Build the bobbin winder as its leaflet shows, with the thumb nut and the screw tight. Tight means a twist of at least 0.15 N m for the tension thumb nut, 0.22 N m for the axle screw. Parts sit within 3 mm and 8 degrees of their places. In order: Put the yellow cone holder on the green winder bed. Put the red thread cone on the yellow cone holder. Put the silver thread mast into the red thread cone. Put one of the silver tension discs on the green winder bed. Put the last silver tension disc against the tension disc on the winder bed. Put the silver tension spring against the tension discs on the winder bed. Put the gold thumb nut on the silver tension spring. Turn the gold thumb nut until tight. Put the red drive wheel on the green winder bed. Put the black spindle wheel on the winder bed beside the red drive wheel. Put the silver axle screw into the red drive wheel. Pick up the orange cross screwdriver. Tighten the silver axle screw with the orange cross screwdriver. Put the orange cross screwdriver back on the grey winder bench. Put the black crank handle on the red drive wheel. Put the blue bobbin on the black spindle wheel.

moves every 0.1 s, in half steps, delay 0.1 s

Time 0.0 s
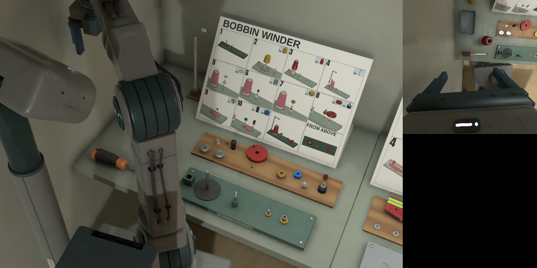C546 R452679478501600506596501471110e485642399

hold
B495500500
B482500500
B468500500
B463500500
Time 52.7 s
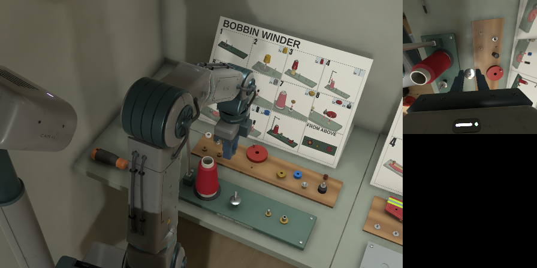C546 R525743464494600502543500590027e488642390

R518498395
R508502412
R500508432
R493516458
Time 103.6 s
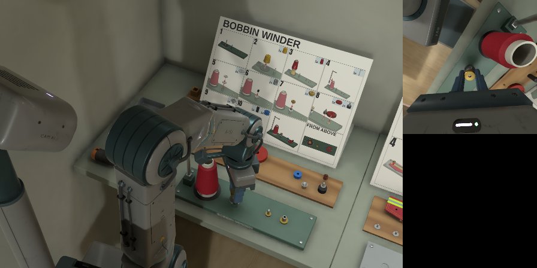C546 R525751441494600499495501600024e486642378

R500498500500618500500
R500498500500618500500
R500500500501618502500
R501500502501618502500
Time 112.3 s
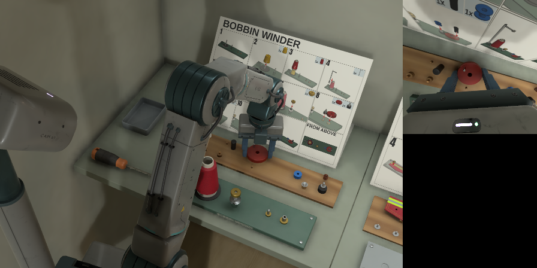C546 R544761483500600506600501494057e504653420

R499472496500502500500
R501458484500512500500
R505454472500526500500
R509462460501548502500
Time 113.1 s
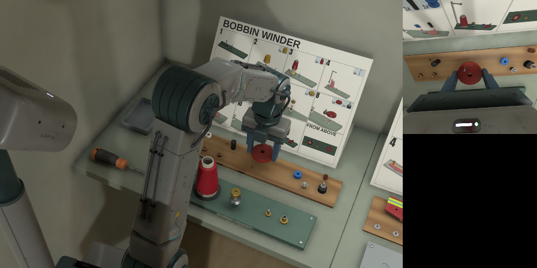C546 R547750470503600506583501445057e498647409

R512494450498578501500
R512498450498578501500
R512498450500578500500
R512500450500576500500
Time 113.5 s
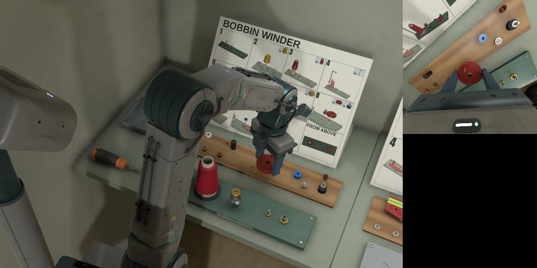C546 R549750459505600503542501409057e496645403

R514500449500576500500
R514502449500576500500
R511500449500578500500
R512500450500578500500
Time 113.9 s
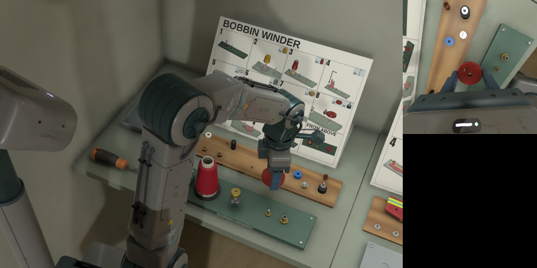C546 R551750448506600501489501401057e495644398

R515500451500578500500
R515502448500576500500
R516502445500574500500
R515508441500558500500
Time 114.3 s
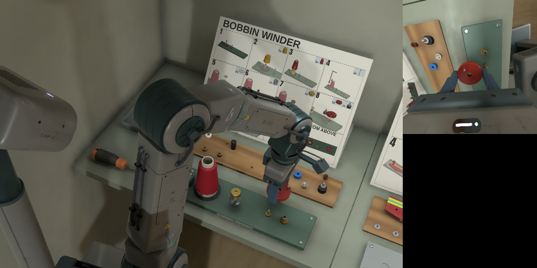C546 R552750437505600498438501421057e494643394

R515516441499538498500
R510520454497518499500
R505518475
R502512489500500500500
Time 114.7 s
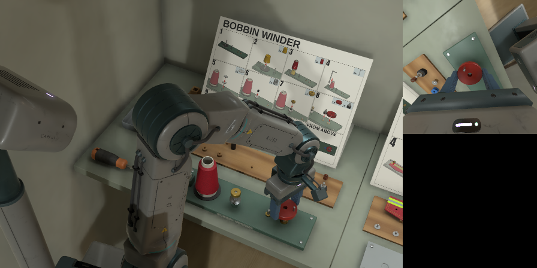C546 R554753427505600496421501438057e495643392

R501506494
hold
hold
hold
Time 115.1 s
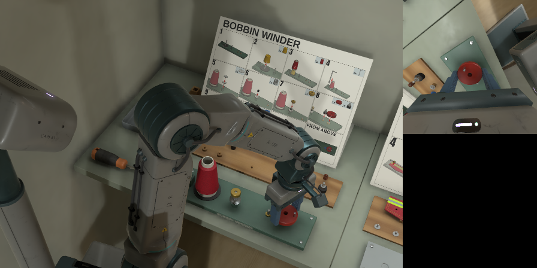C546 R554755426505600496421501438057e495643392

R500500500
R501502497
hold
R501504497
R500504500
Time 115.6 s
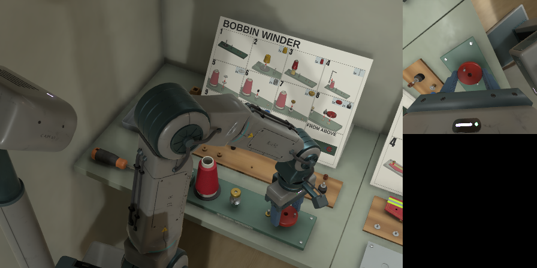C546 R555755426505600496421502438057e495643392

R498506501
R498504501
R498504501
R500506500
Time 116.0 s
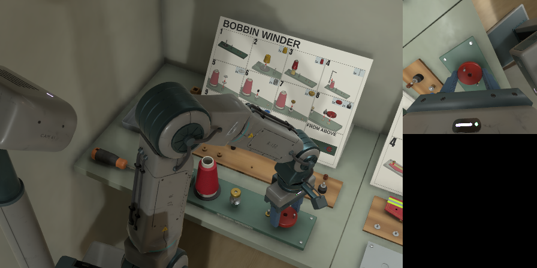C546 R554756426505600496421502438057e495643393

R500510500
R500512500
R502512499
R502508499
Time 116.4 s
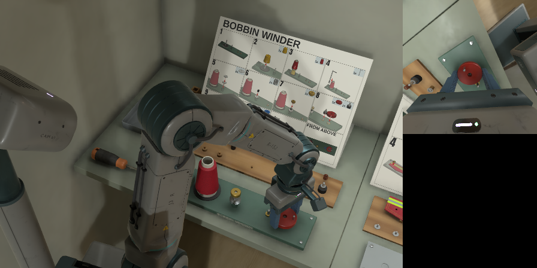C546 R554758426505600496421502438057e496644395

R502504499
hold
hold
R502500499500500500514
R502500499500500500511
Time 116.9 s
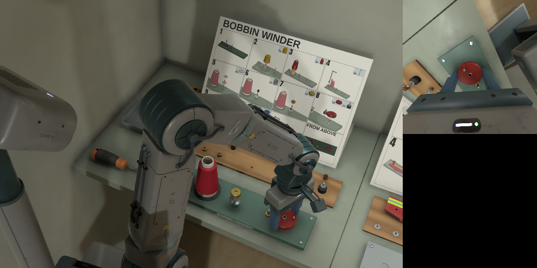C546 R555759426505600496421501438058e496644395

hold
hold
R499492498
R499476498
R503458501500488500500
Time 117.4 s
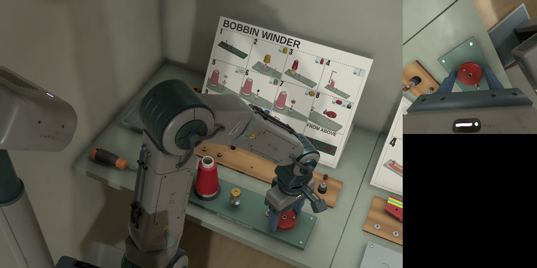C546 R555758426505600496421501438068e496643394

R507446507500466500500
R514448513498444501500
R518458519498430501500
R523470523500424500500
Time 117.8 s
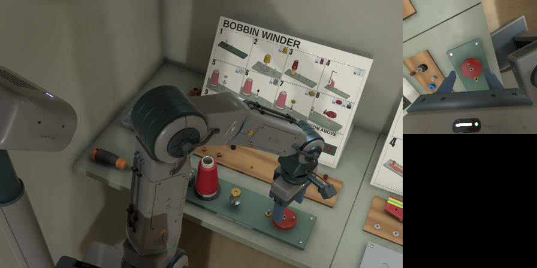C546 R557748427506600497441501419068e494643390

R528478527500422500500
R531484527500422500500
R532490532500422500500
R532494532500422500500
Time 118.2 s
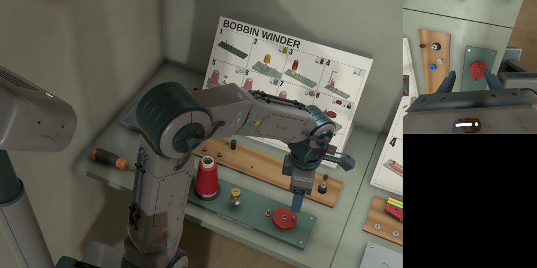C546 R564743433506600501493501400068e497644395

R533498533500422500500
R534500532500420500500
R533500533500420500500
R532500532500422500500
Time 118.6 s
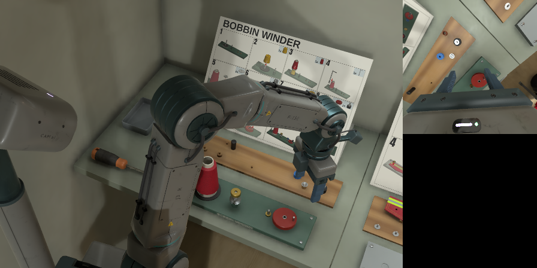C546 R572743440505600504547501412068e502646402

R532502532500422500500
R533506533500424500500
R538512534500426500500
R535520534500442500500
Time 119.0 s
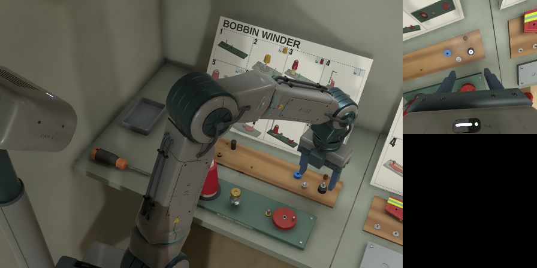C546 R579744449502600505586501449068e509649408

R528528527502468499500
R516526516502488499500
R507516507
R501506502
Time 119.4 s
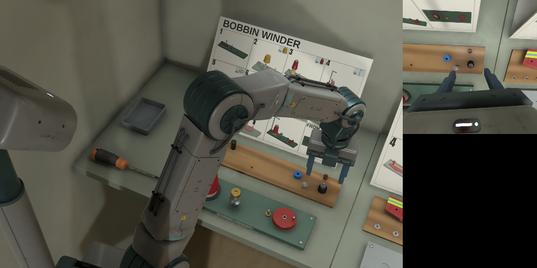C546 R584749454501600506595501469068e514652412

hold
hold
hold
R500500500500500500466
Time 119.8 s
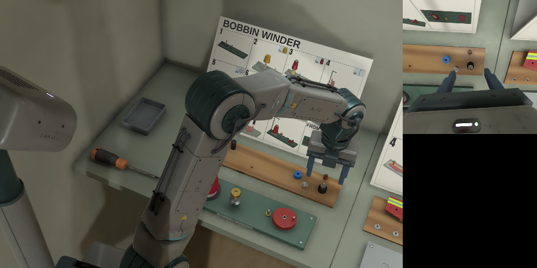C546 R584749454501600506595501469068e514652412

hold
hold
hold
R502506499
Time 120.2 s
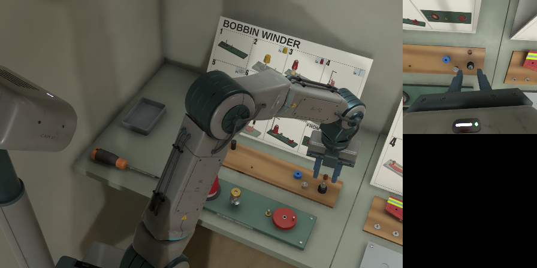C546 R584749454501600506595501469034e514652412

R504516499
R506530501
R502542503
R499546503
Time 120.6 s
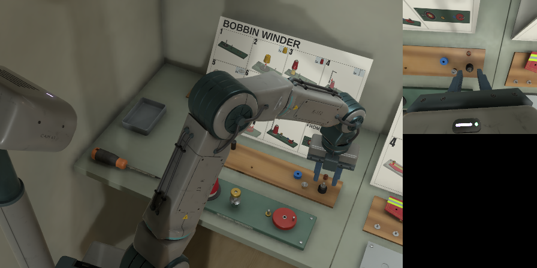C546 R585755454501600506595501469034e516654414

R501538502
R500526500
R498512501
R498504501
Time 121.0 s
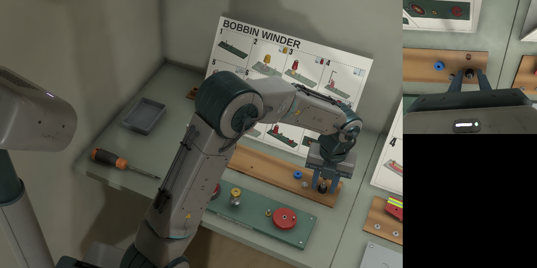C546 R585760455501600506595501469034e518655416

hold
R500500500
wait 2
R500500500500500500481
hold
